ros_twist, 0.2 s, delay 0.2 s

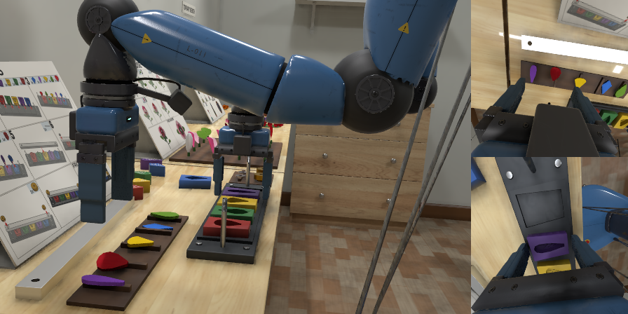R 359 -157 757, 0 0 -100, -100 1 0, 84. L 495 215 825, 0 0 -100, 0 -100 0, 94. Camera 264 846 1016, 11 -98 -19, -99 -12 5

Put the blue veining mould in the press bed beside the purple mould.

right_twist: {linear: {x: 0.068, y: -0.083, z: 0.059}, angular: {x: 0.00, y: -0.01, z: 0.09}}
right_gripper: {position: 0.084}
left_twist: {linear: {x: 0.000, y: 0.000, z: 0.000}, angular: {x: 0.00, y: 0.00, z: 0.00}}
left_gripper: {position: 0.094}
